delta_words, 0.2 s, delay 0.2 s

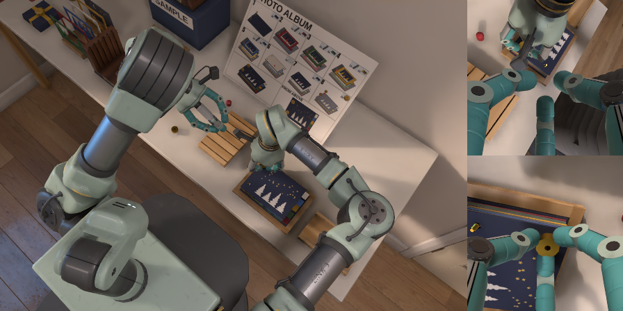R 110 944 409, 0 100 0, 84 0 54, 15, tips 0 -14 146, 15 8 146, -13 8 146. L -17 767 442, 66 67 -34, 26 -63 -73, 19, tips 0 18 147, 15 -9 147, -15 -9 147. Base. Camera 1802, 2 91 42, 100 -2 0

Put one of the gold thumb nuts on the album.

R left 2 down 1 away 2 cw 46 close 15t501508497i485493492m512495494 L right 0 open 1t500500500i500500500m500500500 B500500500
